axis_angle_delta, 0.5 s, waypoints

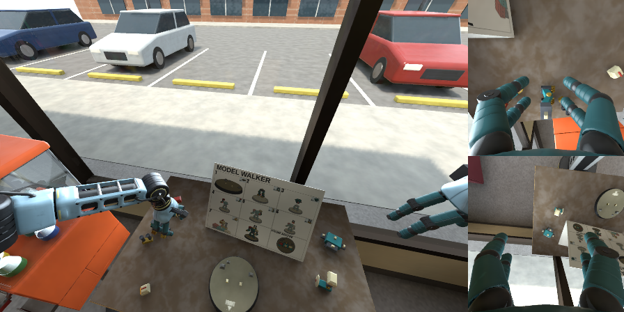R 337 -371 1263, 0 0 -100, 0 100 0, 112, tips 19 -66 131, 19 66 131, -19 66 131, -19 -66 131. L 433 277 961, 0 0 -100, -97 26 0, 50, tips 19 33 131, 19 -33 131, -19 -33 131, -19 33 131. Base. Head 6 42. Camera 136 8 1597, 74 8 -67, 10 -99 0

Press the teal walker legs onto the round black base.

right position: 0.0 0.1 0.0
left position: 2.0 8.4 -0.1; rotation: -0.26 0.11 -0.96 0.5; gripper: 5.1; thumb: 0.0 0.0 0.0; index: 0.0 0.0 0.0; middle: 0.0 0.0 0.0; ring: 0.0 0.0 0.0
